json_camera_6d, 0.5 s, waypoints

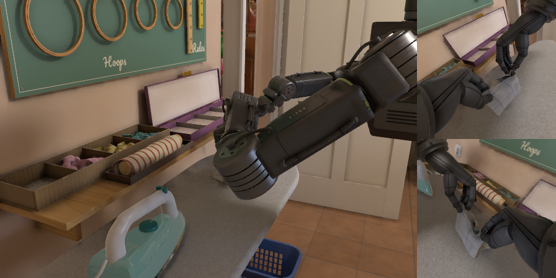R 118 -1 1154, -12 99 -1, -99 -12 6, 0, tips 14 38 102, 16 50 105, 3 49 105, -10 44 102, -24 45 92. L 75 22 1082, 21 82 54, 58 34 -74, 0, tips 13 -37 102, 17 -49 106, 4 -48 105, -11 -42 102, -23 -44 92. Base. Camera 1366, 0 -95 -30
{"right": {"position": [0.118, -0.001, 1.154], "rotation": [-0.060, -0.023, -0.998, -0.990, -0.123, 0.063], "gripper": 0.000, "thumb": [0.014, 0.038, 0.102], "index": [0.016, 0.050, 0.105], "middle": [0.003, 0.049, 0.105], "ring": [-0.010, 0.044, 0.102], "little": [-0.024, 0.045, 0.092]}, "left": {"position": [0.075, 0.022, 1.082], "rotation": [0.788, -0.468, 0.401, 0.579, 0.341, -0.740], "gripper": 0.000, "thumb": [0.013, -0.037, 0.102], "index": [0.017, -0.049, 0.106], "middle": [0.004, -0.048, 0.105], "ring": [-0.011, -0.042, 0.102], "little": [-0.023, -0.044, 0.092]}, "base": [0.000, 0.000, 0.000]}

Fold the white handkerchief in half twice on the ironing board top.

{"right": {"position": [0.159, 0.033, 1.142], "rotation": [-0.032, -0.012, -0.999, -0.998, -0.059, 0.032], "gripper": 0.000, "thumb": [0.015, 0.051, 0.096], "index": [0.017, 0.039, 0.101], "middle": [0.004, 0.045, 0.103], "ring": [-0.010, 0.044, 0.102], "little": [-0.024, 0.045, 0.092]}, "left": {"position": [0.115, 0.054, 1.069], "rotation": [0.805, -0.452, 0.385, 0.543, 0.297, -0.786], "gripper": 0.000, "thumb": [0.015, -0.053, 0.095], "index": [0.017, -0.037, 0.100], "middle": [0.003, -0.042, 0.103], "ring": [-0.011, -0.042, 0.102], "little": [-0.024, -0.044, 0.092]}, "base": [0.000, 0.000, 0.000]}
